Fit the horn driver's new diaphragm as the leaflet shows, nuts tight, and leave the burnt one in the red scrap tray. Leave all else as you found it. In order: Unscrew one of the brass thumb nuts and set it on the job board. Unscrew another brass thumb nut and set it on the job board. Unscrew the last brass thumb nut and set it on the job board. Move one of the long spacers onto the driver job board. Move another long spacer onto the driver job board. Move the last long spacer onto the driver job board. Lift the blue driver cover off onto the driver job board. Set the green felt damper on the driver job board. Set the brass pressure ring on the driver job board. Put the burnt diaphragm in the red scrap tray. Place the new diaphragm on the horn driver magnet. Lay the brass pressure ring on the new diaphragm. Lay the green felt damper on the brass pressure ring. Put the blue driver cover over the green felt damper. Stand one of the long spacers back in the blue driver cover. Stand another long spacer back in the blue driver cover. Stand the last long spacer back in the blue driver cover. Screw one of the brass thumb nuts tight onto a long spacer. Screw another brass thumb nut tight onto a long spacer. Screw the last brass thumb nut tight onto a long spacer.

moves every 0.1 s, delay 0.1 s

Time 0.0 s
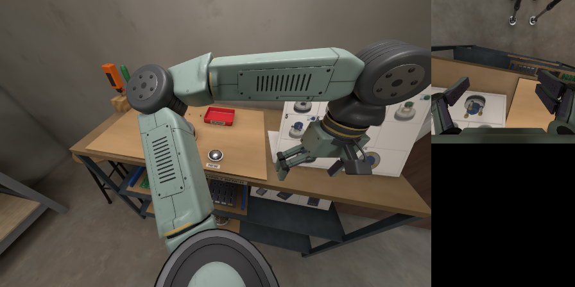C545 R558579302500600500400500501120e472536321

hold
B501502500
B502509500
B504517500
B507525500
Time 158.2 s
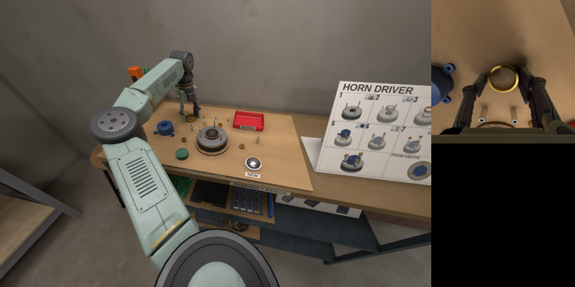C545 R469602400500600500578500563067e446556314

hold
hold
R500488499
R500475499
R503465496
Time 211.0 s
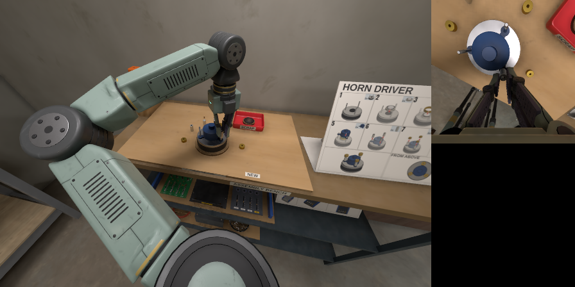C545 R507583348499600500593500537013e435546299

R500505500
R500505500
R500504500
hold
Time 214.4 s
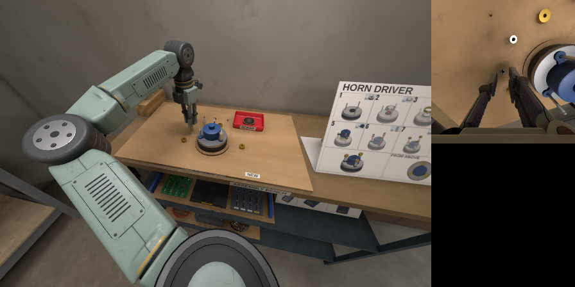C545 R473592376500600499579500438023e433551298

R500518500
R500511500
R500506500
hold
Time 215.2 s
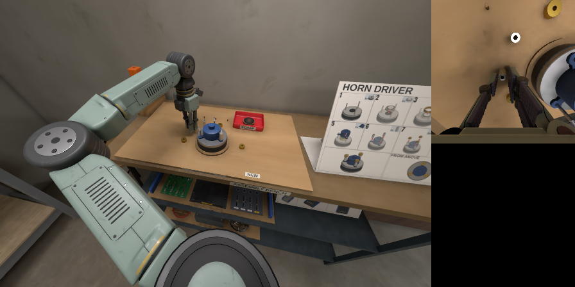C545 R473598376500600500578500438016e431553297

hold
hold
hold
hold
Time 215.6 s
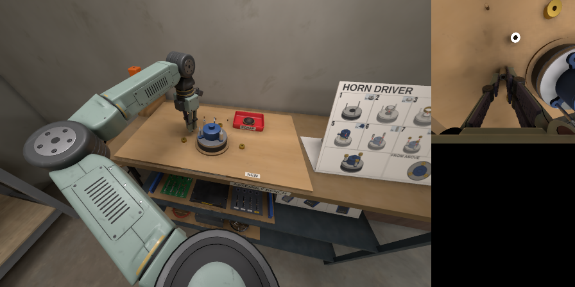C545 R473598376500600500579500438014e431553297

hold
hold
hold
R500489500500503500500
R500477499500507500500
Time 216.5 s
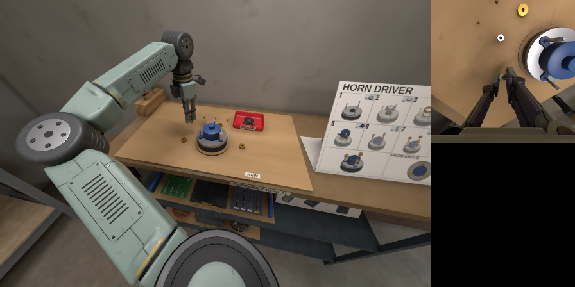C545 R474581373500600501551501414013e433547297

R508473485499526500500
R510479483500524500500
R511486479500523500500e498494493
R513491476499523500500e497488487
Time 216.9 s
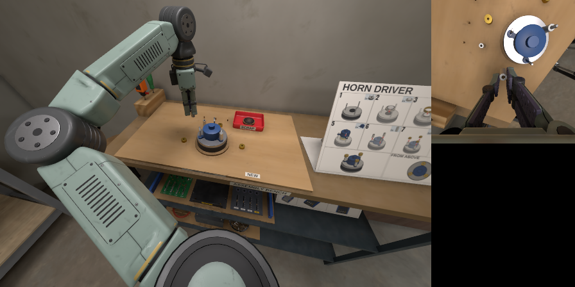C545 R479571365500600501515501401013e433544295

R514496473499522500500e495491487
R515500473499521500500e494500491
R510505481499513500500
R506507489499505500500
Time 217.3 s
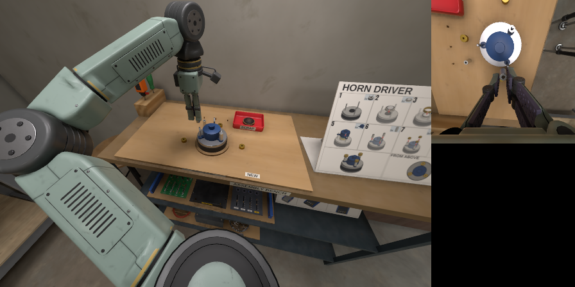C545 R484571355500600500486500401013e431543290

R502505496
hold
hold
hold
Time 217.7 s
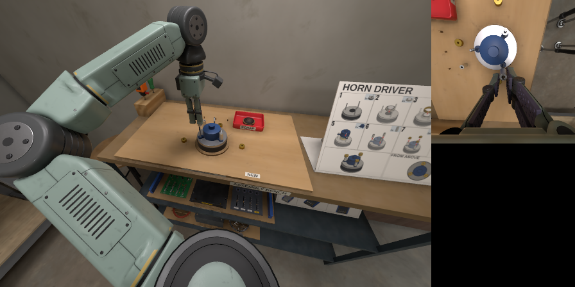C545 R485572354500600500485500401013e431543290

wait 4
R499501500
R499503500
R499504500
R500505500
R500506500
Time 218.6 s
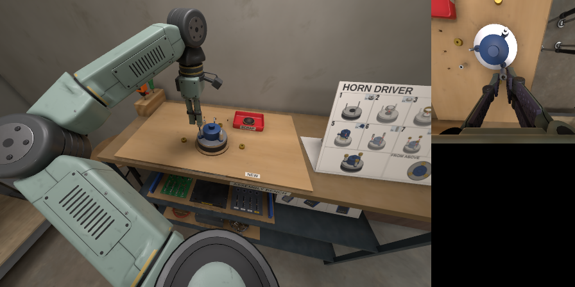C545 R484573354500600500486500401013e430544290

R500506500
R500506500
R500505500
R500505500
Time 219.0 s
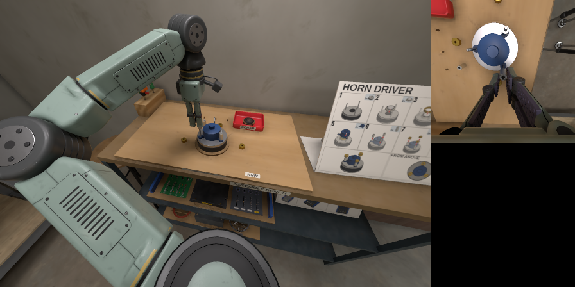C545 R484576354500600500486500401013e429545290

R500506500
R500506500
R500505500
R500505500
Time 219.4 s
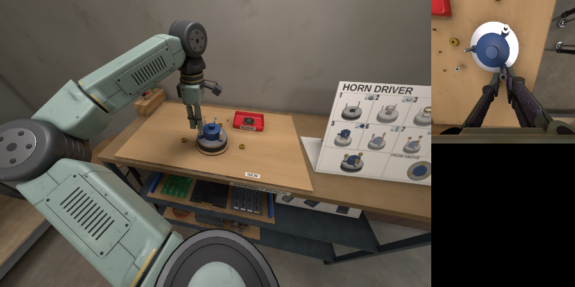C545 R484578354500600500486499401013e429547289

R500505500
R500505500
R500505500
R500505500
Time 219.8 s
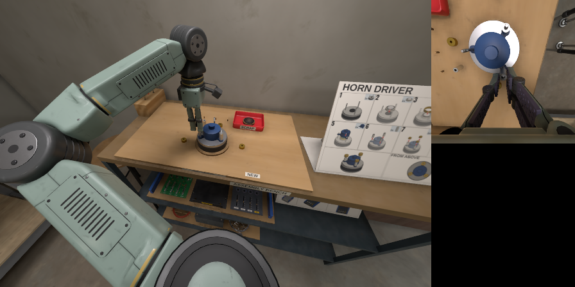C545 R484580354500600500486500401013e428548289

R500505500
R500506500
R500506500
R500505500
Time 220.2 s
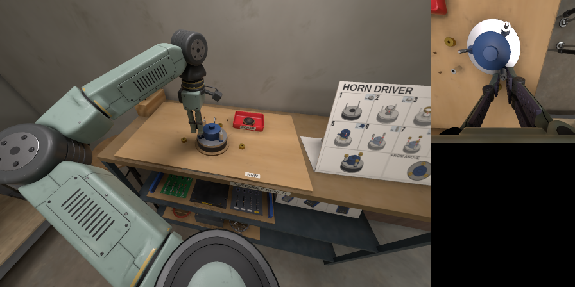C545 R485583354500600500486499401013e428549289

R500505500
R500505500
R500504500
R500502500
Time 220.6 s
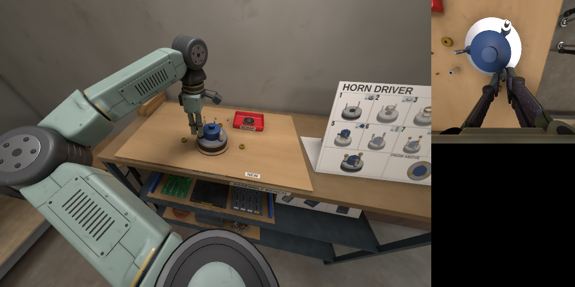C545 R485585354500600500486500401013e427550289

hold
hold
R500502500500500500514
R500502500500500500510
hold
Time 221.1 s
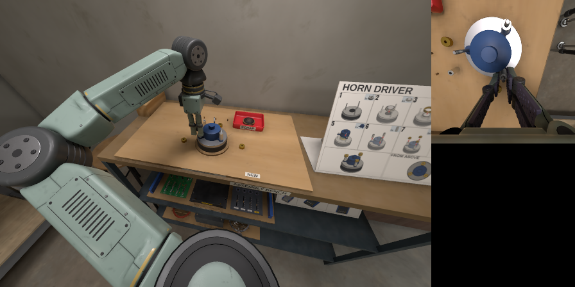C545 R484586354500600500486500401018e427550289

hold
hold
hold
R500493500
R500482500
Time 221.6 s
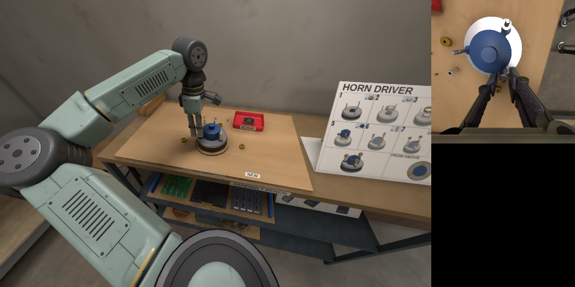C545 R484585354500600500486500401024e427550289

R500475503500502500500
R500475508500504500500
R502483521500512500500
R503491538500527500500e520491523
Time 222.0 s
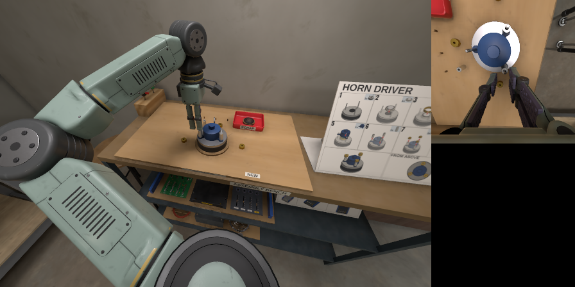C545 R484577356500600500483500402024e430546291

R504500548500537500500e525495530
R504505550501539500500e525505533
R503512545501537500500
R502518538501534500500
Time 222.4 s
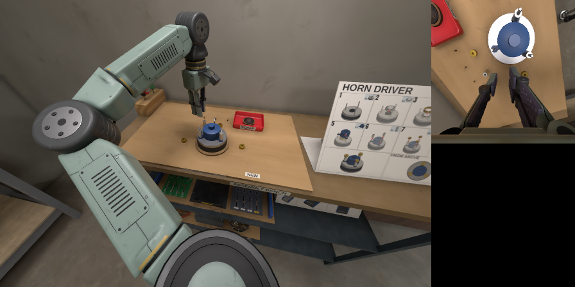C545 R486576377501600499433500426024e442547307

R502523527501528500500e511511515
R502527519501525500500e505505506
R501526512501519500500
R500521506501509500500
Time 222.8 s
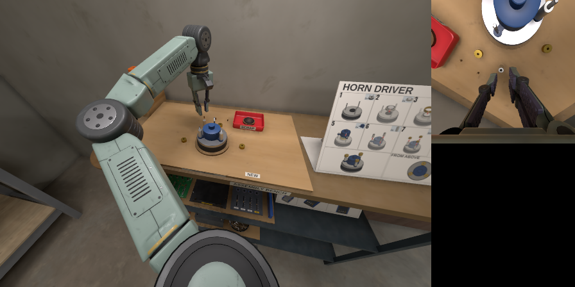C545 R487584387501600499410500456024e446550312

R500515502501503500500
hold
hold
R500500500
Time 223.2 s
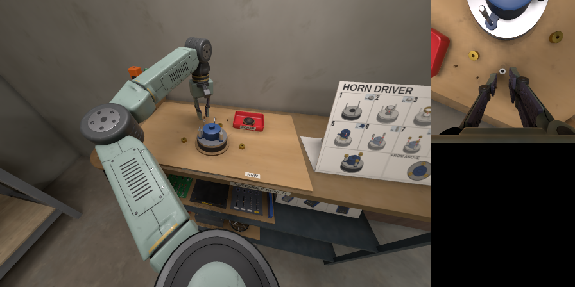C545 R487591389501600499407500464023e445553312

hold
hold
R501510500
R501520500501500501500
R500519500
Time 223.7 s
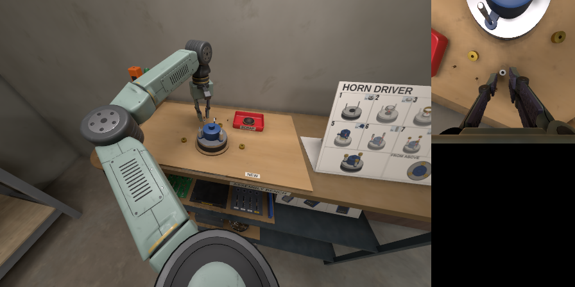C545 R487594389500600500407500463024e445554312

R500512500
R500505500
hold
hold
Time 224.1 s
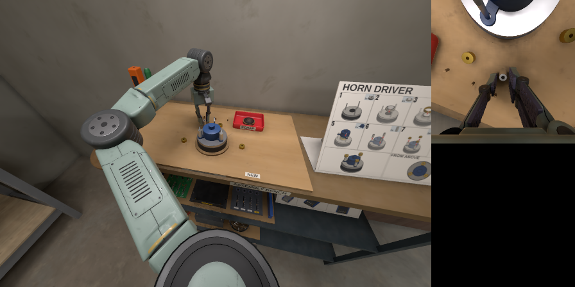C545 R487598389500600500407500463024e443556312

R500500500500500500485
hold
hold
hold
hold
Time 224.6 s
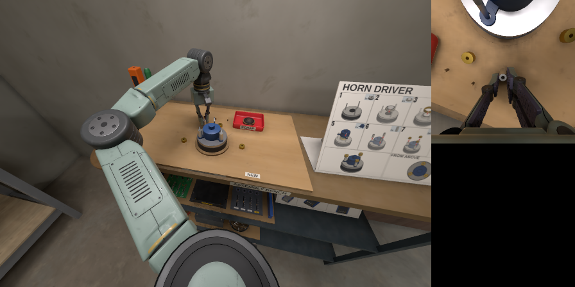C545 R487598389500600500407500463013e443556312

hold
hold
hold
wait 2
R500489500500502500500
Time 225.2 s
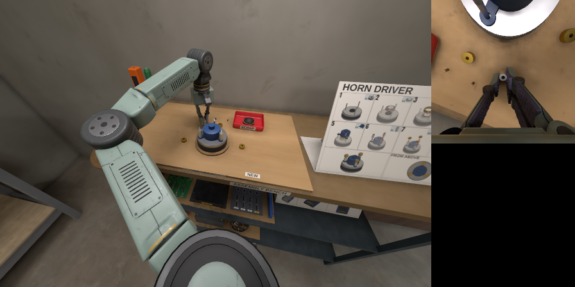C545 R487598389500600500407500463013e443556312

R500476499500507500500
R502466497500518500500
R504462495500527500500
R506462493499531500500
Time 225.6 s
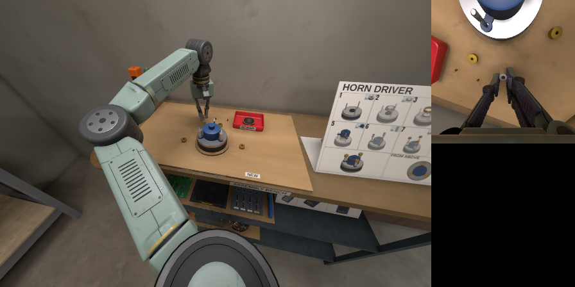C545 R487589388500600501403500476013e445552312

R508468490499529500500
R510475487500526500500
R511479485500524500500
R513484482500523500500
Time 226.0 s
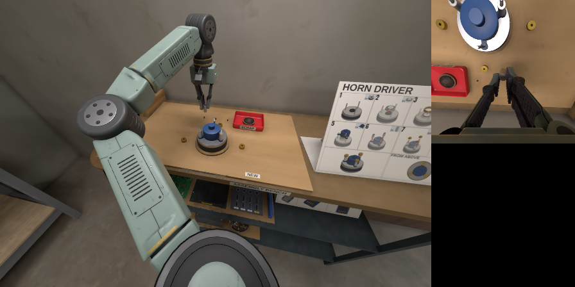C545 R491574383500600501403500524013e447546311

R515490479499523500500
R516496476499523500500
R516500476499520500500
R512505482499513500500
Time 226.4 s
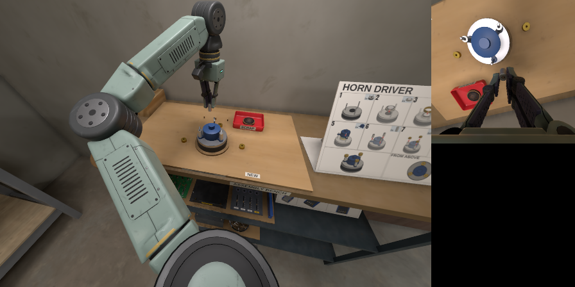C545 R498570373500600500417500556013e445546309

R507508491
R503506497
R501502499500500500500
R500500500
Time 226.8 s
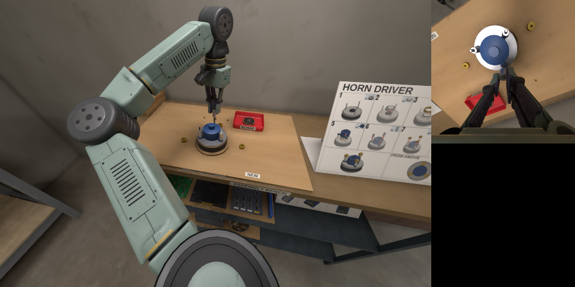C545 R501572370500600500421500562013e444548309

hold
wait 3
R500500501
R500501502
R500502502
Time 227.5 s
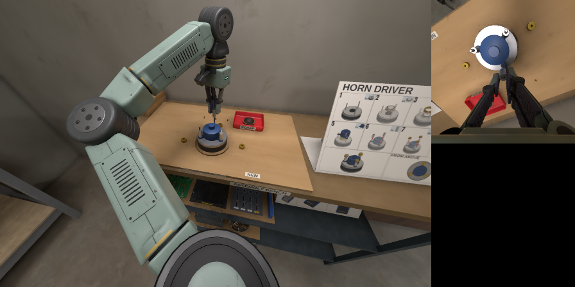C545 R501572370500600500422500562013e445548309

R500504502
R500505501
R501506500
R500506499
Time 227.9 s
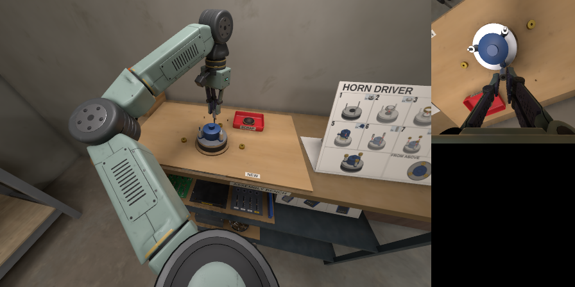C545 R501574371500600500422500562013e445548310

R500506500
R500505500
R500505500
R500505500
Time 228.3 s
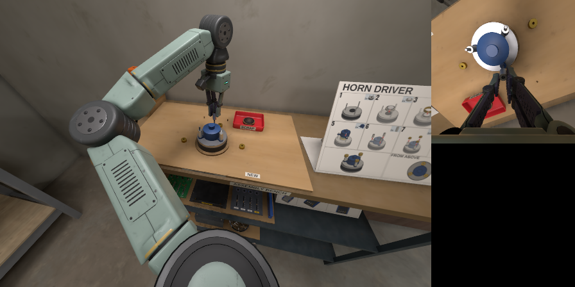C545 R501576370500600500421500562013e444550310

R500505500
R500505500
R500506500
R500506500
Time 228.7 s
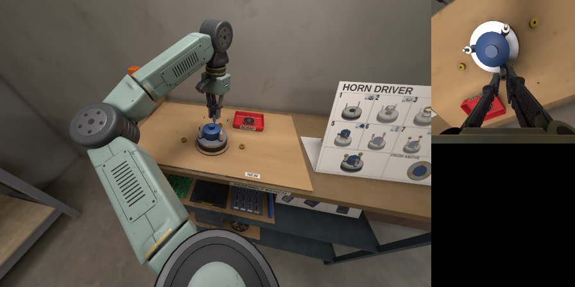C545 R501579370500600500421500562013e443551310

R500505500
R500505500
R500506500
R500506500
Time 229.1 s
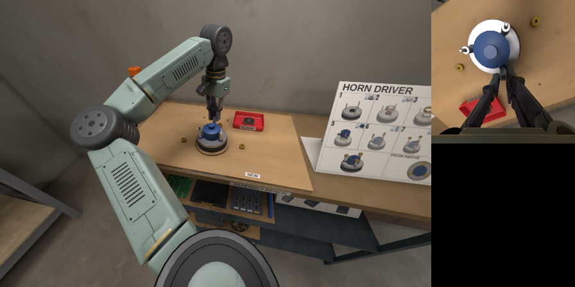C545 R501581370500600500421500562013e442553310

R500505500
R500505500e498499498
R500505500e498495496
R500505500e498494495
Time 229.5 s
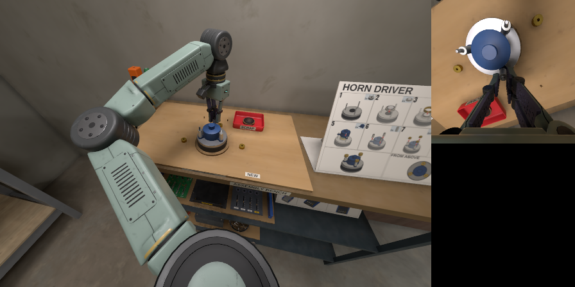C545 R501584370500600500421500562013e442552309

R500506500e498494495
R500504500e499495497
R500502500e499498498
hold
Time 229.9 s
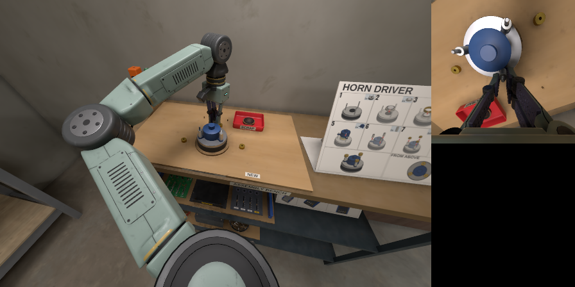C545 R501586370500600500422500562013e441550308

hold
hold
R500500500
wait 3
R500500500500500500514
R500500500500500500510
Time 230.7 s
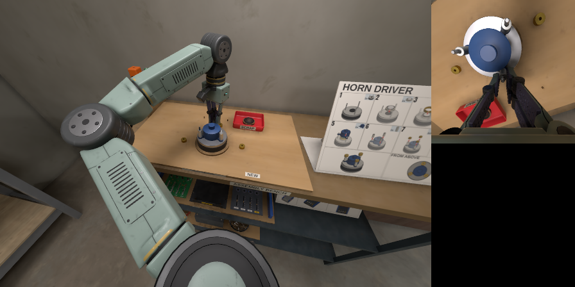C545 R501586370500600500422500562013e441550308

hold
hold
R500496500
R500486500
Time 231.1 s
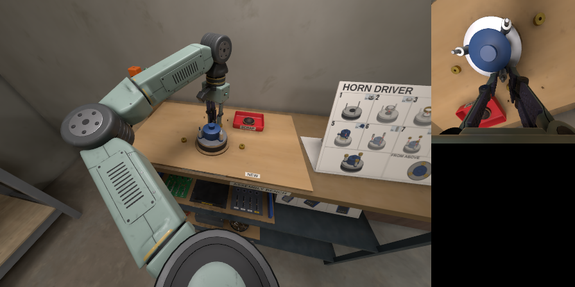C545 R501585370500600500421500562023e441550307

R501478500500498500500
R502475503500491500500
R503479508500482500505
R504489512500470500500
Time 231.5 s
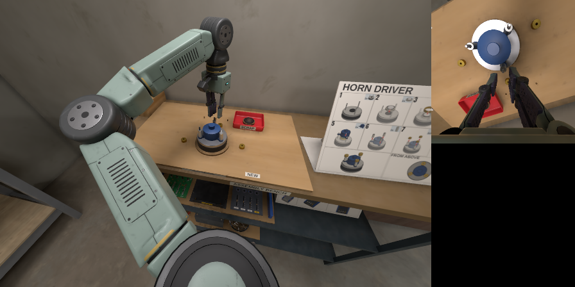C545 R502575372500600500414500550023e445544308

R504497514500461500503
R505501515500457500500
R505502514501458500500
R505505514501457500500
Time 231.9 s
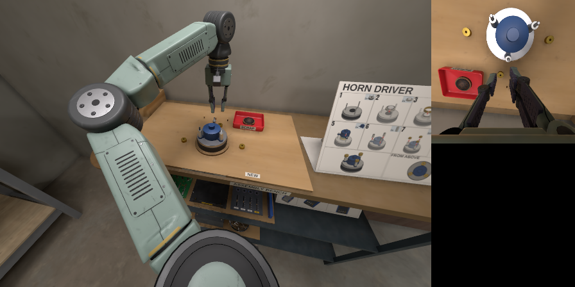C545 R504575378500600500400500491026e450540310

R504508513500458500500e509492502
R503510511500457500500
R503511509501458500503e503501503
R503512507501457500500e501509506
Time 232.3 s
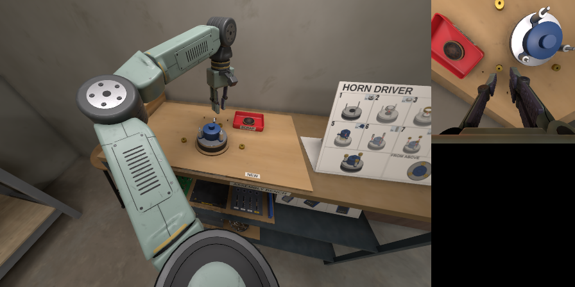C545 R505578383500600500421500439026e453538311

R502514506500458500504
R502515505500457500500
R501514504501458500500e499503501
R501514503501458500500e497509503
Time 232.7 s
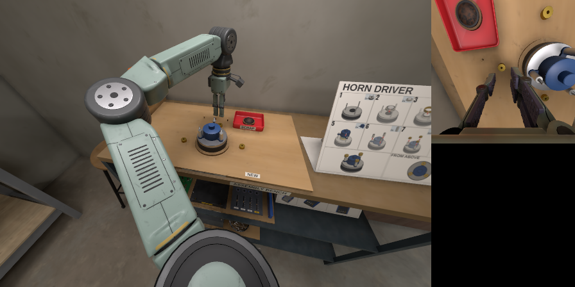C545 R506585386500600500481500402030e454540313

R500515502500458500500
R501516502500458500500
R501517501501463500505e496508502
R500516500501477500500e494515504
